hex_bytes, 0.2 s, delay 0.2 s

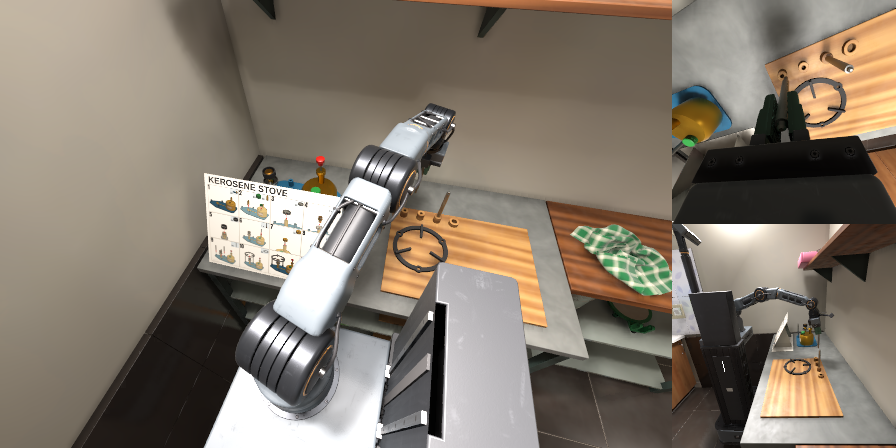R 272 594 688, 9 98 20, 91 0 -42, 12. Base. Head -75 52. Camera 836, 0 79 61, 100 0 0

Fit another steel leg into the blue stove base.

8037FA7FE8028007F3E97800800800800800
